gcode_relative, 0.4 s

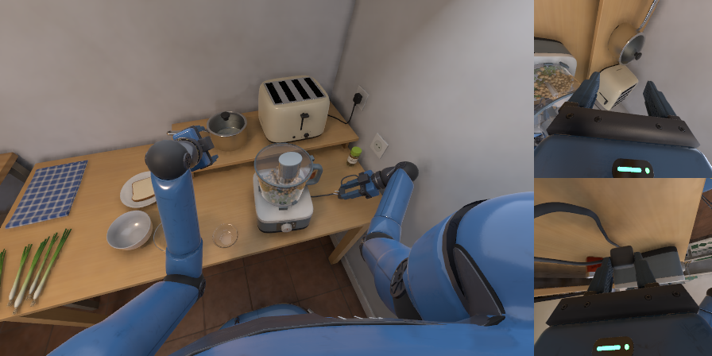R 493 -451 75, 29 64 -71, -91 41 0, 39. L 585 40 370, 78 -24 -58, 63 23 74, 78. Base. Camera 103 -19 795, 59 -15 -79, -25 -97 0

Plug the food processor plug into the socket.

T1 G91 G1 X3.8 Y-1.4 Z26.9 A-2.6 B6.4 C-14.5 S29.0
